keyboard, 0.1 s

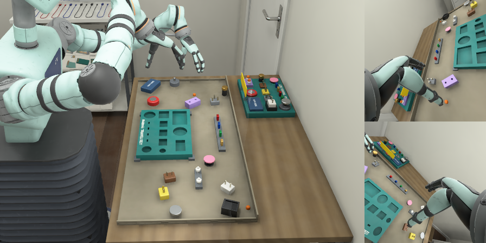R -58 525 1008, 0 100 0, 100 0 2, 81, tips 13 -10 103, 18 89 104, 3 89 105. L 25 698 1324, -1 100 -4, -72 2 69, 81, tips 13 10 103, 18 -89 104, 3 -90 105. Base. Camera 1670, -1 59 81, 100 1 0

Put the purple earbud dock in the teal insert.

R> a1 L> d2 f4 s8 e2
